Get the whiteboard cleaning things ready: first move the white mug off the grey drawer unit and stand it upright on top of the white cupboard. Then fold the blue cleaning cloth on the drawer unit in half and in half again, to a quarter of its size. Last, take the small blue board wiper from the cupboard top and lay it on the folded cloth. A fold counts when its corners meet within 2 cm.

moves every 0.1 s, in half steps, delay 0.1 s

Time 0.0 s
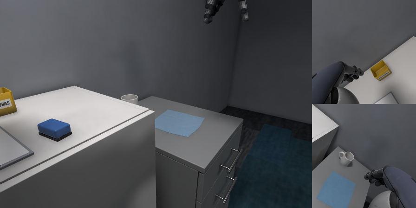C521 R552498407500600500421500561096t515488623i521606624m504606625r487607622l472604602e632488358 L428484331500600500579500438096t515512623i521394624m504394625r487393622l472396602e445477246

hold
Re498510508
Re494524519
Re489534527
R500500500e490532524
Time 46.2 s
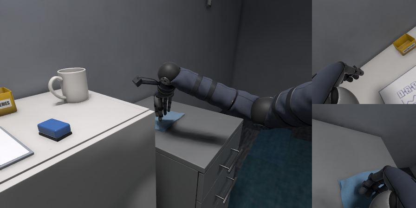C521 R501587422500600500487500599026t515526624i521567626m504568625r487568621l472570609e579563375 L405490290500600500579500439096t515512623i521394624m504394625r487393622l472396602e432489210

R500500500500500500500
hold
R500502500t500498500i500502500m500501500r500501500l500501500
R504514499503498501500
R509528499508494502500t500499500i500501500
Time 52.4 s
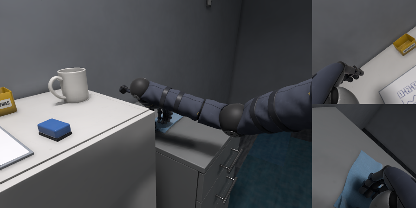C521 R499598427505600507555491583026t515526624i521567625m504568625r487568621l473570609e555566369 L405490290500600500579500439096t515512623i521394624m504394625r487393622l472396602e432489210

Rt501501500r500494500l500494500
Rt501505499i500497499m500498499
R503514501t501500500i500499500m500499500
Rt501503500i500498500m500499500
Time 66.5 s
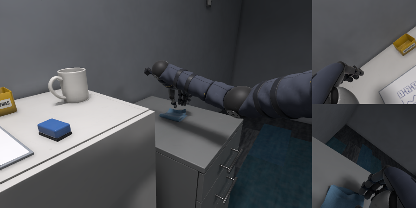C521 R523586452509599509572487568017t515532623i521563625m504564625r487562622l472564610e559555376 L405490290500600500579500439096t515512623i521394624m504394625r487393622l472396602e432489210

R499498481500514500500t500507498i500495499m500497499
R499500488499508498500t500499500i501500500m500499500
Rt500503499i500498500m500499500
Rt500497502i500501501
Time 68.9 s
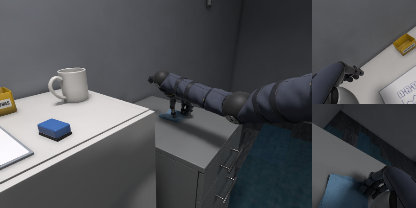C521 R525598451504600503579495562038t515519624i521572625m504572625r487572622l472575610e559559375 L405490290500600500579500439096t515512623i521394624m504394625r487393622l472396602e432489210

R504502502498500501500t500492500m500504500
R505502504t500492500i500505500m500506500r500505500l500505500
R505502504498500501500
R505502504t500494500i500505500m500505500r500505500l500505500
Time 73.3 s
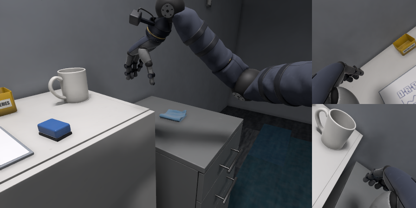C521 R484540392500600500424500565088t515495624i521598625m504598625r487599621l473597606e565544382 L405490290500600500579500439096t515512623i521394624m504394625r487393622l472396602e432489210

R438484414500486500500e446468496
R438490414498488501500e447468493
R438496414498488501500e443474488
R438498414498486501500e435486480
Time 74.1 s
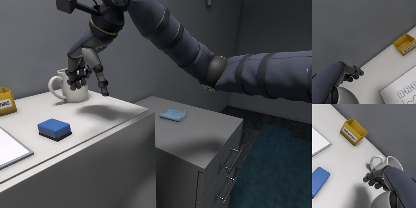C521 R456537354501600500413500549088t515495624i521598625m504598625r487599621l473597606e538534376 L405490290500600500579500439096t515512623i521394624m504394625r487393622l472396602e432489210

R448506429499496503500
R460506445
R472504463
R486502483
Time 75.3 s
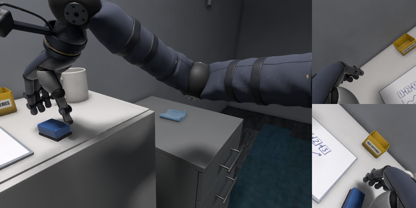C521 R444547337500600500412500547088t515495624i521598625m504598625r487599621l473597606e524538365 L405490290500600500579500439096t515512623i521394624m504394625r487393622l472396602e432489210

R502536499
R503520501
R500506500
hold
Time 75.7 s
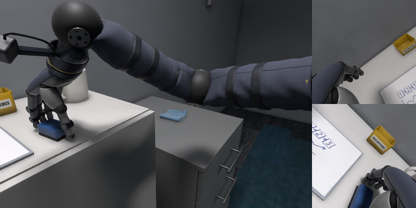C521 R444552337500600500412500547088t515495624i521598625m504598625r487599621l473597606e526541365 L405490290500600500579500439096t515512623i521394624m504394625r487393622l472396602e432489210

Rt500505500i500496500m500495500r500495500l500496502
Ri500495500r500494500
Rt500505500i500495500m500495500r500494500l500495502
Rt500505500i500495500m500495500r500494500l500496502
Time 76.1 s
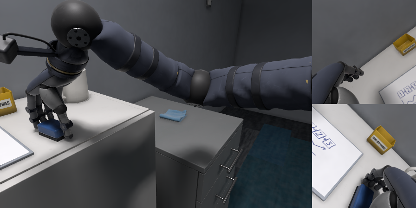C521 R444552337500600500412500547079t515500624i521593625m504594625r487593621l473594608e526541365 L405490290500600500579500439096t515512623i521394624m504394625r487393622l472396602e432489210

Rt500505500i500495500m500495500r500494500l500496501
Rt500505500i500495500m500495500r500494500l500495501
Rt500505500i500495500m500495500r500494500l499497500
Rt500505500i500495500m500495500r500495500l499500499
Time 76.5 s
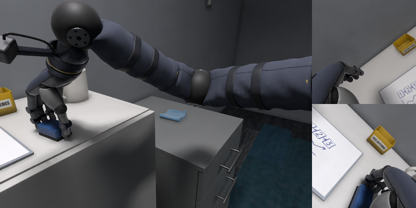C521 R444552337500600500412500547067t515505624i521587625m504588625r487586621l473585610e526541365 L405490290500600500579500439096t515512623i521394624m504394625r487393622l472396602e432489210

Rt500505500i500495500m500495500r500495500l499502499
Rt500504500i500495500m500495500r500495500l499503498
Rt500499500i500499500m500495500r500495500l499504498
Rt500505500i500498500m500499500r500498500l499498498
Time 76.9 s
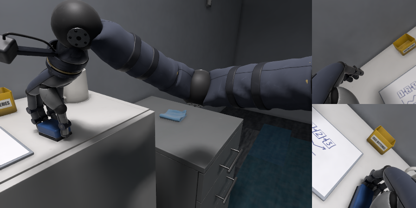C521 R444552336500600500412500547060t515508624i521583625m504583625r487579621l473582611e526541365 L405490290500600500579500439096t515512623i521394624m504394625r487393622l472396602e432489210

Rt500512500i500496500
Rt500518499i500493500m500499500
R500496500t500515499m500497500
R502486503i500490499m500494499r500499500l500499500
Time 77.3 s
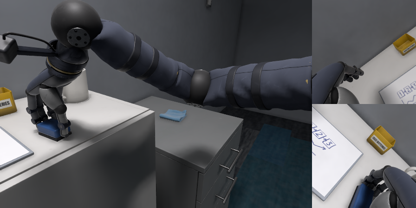C521 R444552337500600500412500547058t515511625i521584626m504584626r487578621l472580609e526541365 L405490290500600500579500439096t515512623i521394624m504394625r487393622l472396602e432489210

R503472505l500499500e496476505
R506458505t501513499
R507450507t501514498
R505456507
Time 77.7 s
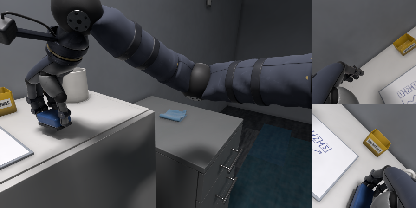C521 R445545338500600500412500547057t515511625i521583625m504583625r487577621l472579609e525537366 L405490290500600500579500439096t515512623i521394624m504394625r487393622l472396602e432489210

R503470505
R503484501
hold
R500498500
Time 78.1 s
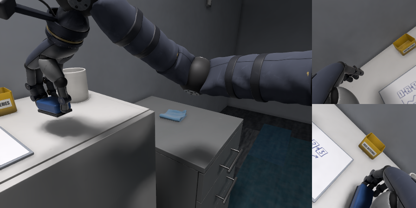C521 R445540338500600500412500547058t515511624i521582625m504583625r487577621l472579609e524533366 L405490290500600500579500439096t515512623i521394624m504394625r487393622l472396602e432489210

hold
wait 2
R511500516500502500500
R522500536
R537500557500502500500
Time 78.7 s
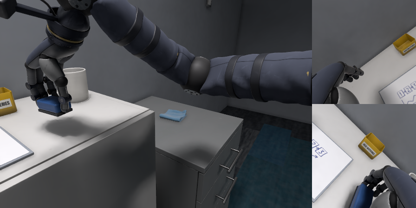C521 R447540341500600500412500548058t515511624i521582625m504583625r487577621l472579609e527534368 L405490290500600500579500439096t515512623i521394624m504394625r487393622l472396602e432489210

R547500575500504500500t502515499i499491499
R555500586499504498500
R558500591499504498500
R560500590500504500500
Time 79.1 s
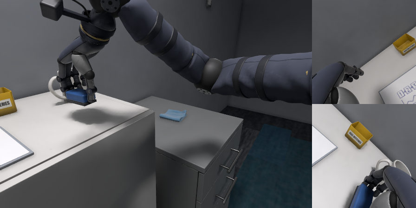C521 R456540355500600500413500550057t516511624i521583625m504583625r487577621l472579609e537535375 L405490290500600500579500439096t515512623i521394624m504394625r487393622l472396602e432489210

R558500591500504500500e576500533
R558500591500504500500e578498529
R558498591500504500500
R558502591502504499500
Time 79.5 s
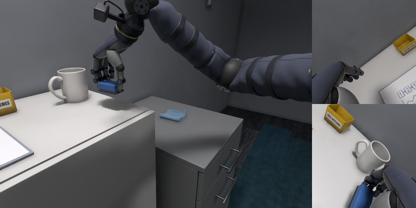C521 R469540375500600500415500552057t516511624i521583625m504583625r487577621l472579609e554536382 L405490290500600500579500439096t515512623i521394624m504394625r487393622l472396602e432489210

R558506591502504499500
R557510589500504500500
R557516589500504500500
R557522589500504500500
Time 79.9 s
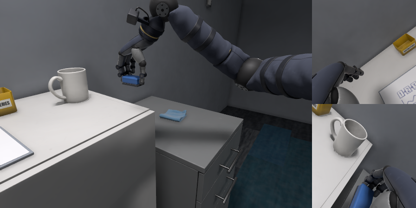C521 R481541395500600500416500555057t516511624i521583625m504583625r487577621l472579609e569537385 L405490290500600500579500439096t515512623i521394624m504394625r487393622l472396602e432489210

R555528586t500514499
R554536584
R554542582500498500500
R553550580
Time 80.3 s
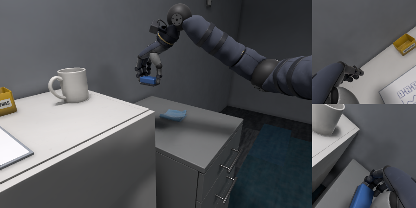C521 R495548417500600500417500556057t516510624i521583625m504583625r487577621l472579609e584538385 L405490290500600500579500439096t515512623i521394624m504394625r487393622l472396602e432489210

R550554580503498501500
R548558576503496501500e535502495
R548560573
R548562573500498500500
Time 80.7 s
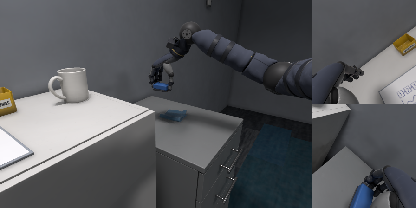C521 R506561434500600500416500554057t516510624i521582625m504583625r487577621l472579609e592539383 L405490290500600500579500439096t515512623i521394624m504394625r487393622l472396602e432489210

R546562573500498500500
R545562571500498500500
R542564564500498500500
R529564546
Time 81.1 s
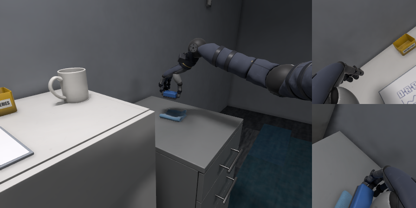C521 R515573448500600499415500552057t516510624i521582625m504583625r487577621l472579609e591541383 L405490290500600500579500439096t515512623i521394624m504394625r487393622l472396602e432489210

R517564527503498501500
R508562512t499515499
R503554505
R500540500
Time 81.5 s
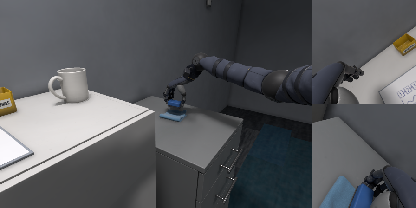C521 R520587455500600500414500551057t515510624i521582625m504583625r487577621l472579609e589546382 L405490290500600500579500439096t515512623i521394624m504394625r487393622l472396602e432489210

R499528498
R502522499
R500518500
R500512500
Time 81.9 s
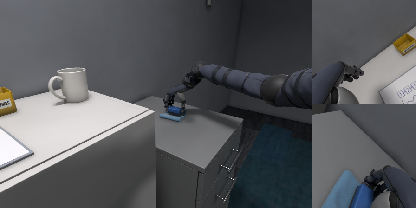C521 R520595455500600500414500551057t514510624i521582625m504583625r487577621l472579609e589549381 L405490290500600500579500439096t515512623i521394624m504394625r487393622l472396602e432489210

hold
hold
Rt502515499
Rt501511499i500494500m500496499
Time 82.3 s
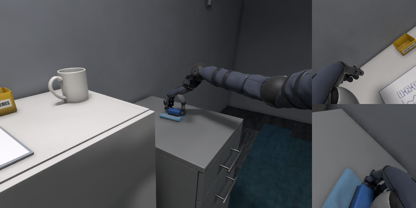C521 R520596455500600500414500551057t514510624i521582625m504583625r487577621l472579609e588549381 L405490290500600500579500439096t515512623i521394624m504394625r487393622l472396602e432489210

Rt500504500i500498500m500499500
Rt499499500i500501500m500501500r500501500l500501500
Rt499498500i500502500m500502500r500503500l500503500
Rt500497500i500503500m500503500r500504500l500504500
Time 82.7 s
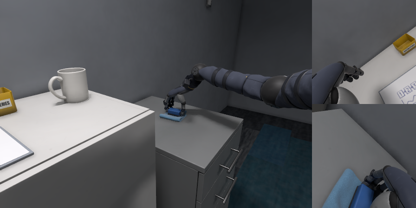C521 R520596455500600500414500551061t514508624i521584625m504585625r487578621l472580609e588549381 L405490290500600500579500439096t515512623i521394624m504394625r487393622l472396602e432489210

Rt500496500i500504500m500504500r500505500l500505500
Rt500489500i500511500m500511500r500516500l500515497
Rt501490500r500515500
hold
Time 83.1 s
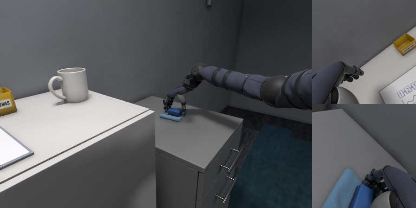C521 R520596455500600500414500551081t514499625i521594625m503595625r487593622l472595607e588549381 L405490290500600500579500439096t515512623i521394624m504394625r487393622l472396602e432489210

hold
R500496500l500501500
R500484500
R500466500t500501500
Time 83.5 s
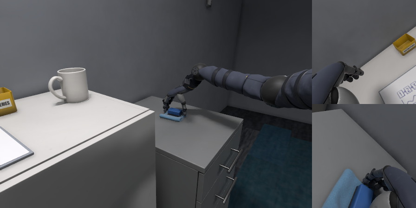C521 R520595455500600500414500551085t515497624i521596625m503596625r487596621l472597606e588549381 L405490290500600500579500439096t515512623i521394624m504394625r487393622l472396602e432489210

R501444497
R503426493t500496500i500505500m501504500r500505500l500504498
R510418479t500490499i500510499m501510500r501507500l500508496
R515416463m500509500r501507500
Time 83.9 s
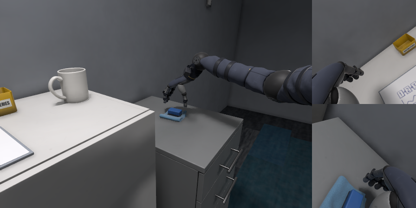C521 R520582454500600501414499551090t515494624i521600625m504599625r487599621l472598606e590545382 L405490290500600500579500439096t515512623i521394624m504394625r487393622l472396602e432489210

R519420450r500506500e557464497
R521422446
R522430448497500499500
R520440455
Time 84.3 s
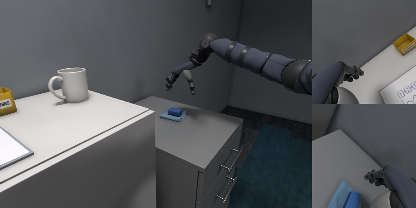C521 R525563442500600501414500551096t515488623i521606624m504606625r487607621l472604602e604536381 L405490290500600500579500439096t515512623i521394624m504394625r487393622l472396602e432489210

R513456466
R508470477
R504484488
R502494496
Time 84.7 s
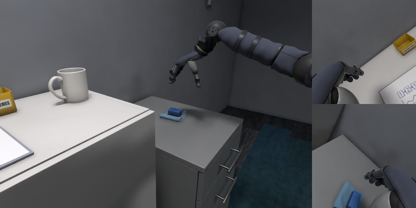C521 R527556437500600500414500551096t515488623i521606624m504606625r487607621l472604602e608533380 L405490290500600500579500439096t515512623i521394624m504394625r487393622l472396602e432489210

hold
hold
hold
hold
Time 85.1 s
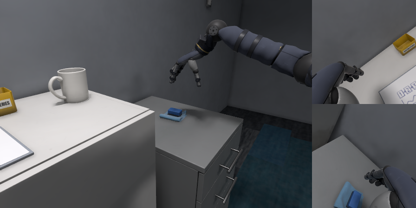C521 R527556436500600500414500551096t515488623i521606624m504606625r487607621l472604602e609533380 L405490290500600500579500439096t515512623i521394624m504394625r487393622l472396602e432489210

hold
hold
hold
R500500500
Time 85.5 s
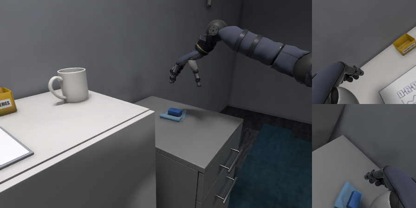C521 R527556436500600500414500551096t515488623i521606624m504606625r487607621l472604602e608533380 L405490290500600500579500439096t515512623i521394624m504394625r487393622l472396602e432489210

hold
hold
hold
hold
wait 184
done
